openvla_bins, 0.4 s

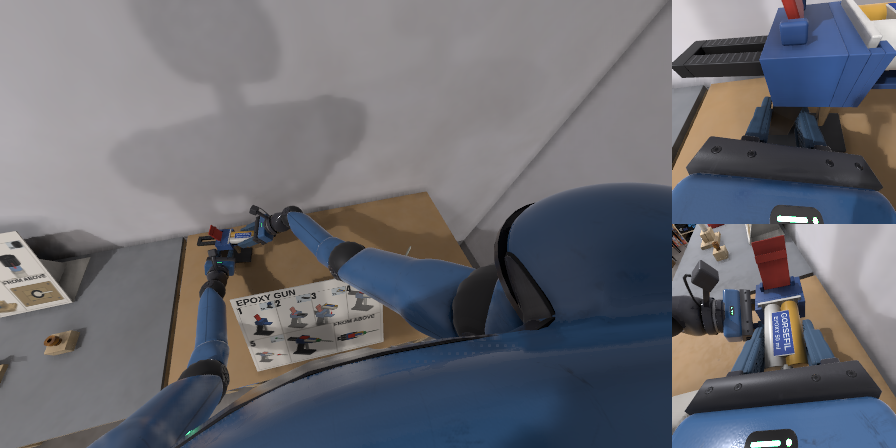R -340 50 894, -87 33 36, -8 -82 56, 51. L -437 105 952, -20 -50 84, 96 7 28, 34. Base. Camera 903, 0 -57 -82

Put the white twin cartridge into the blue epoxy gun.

128 129 130 128 128 128 123 128 128 128 128 128 128 3 128 128 128
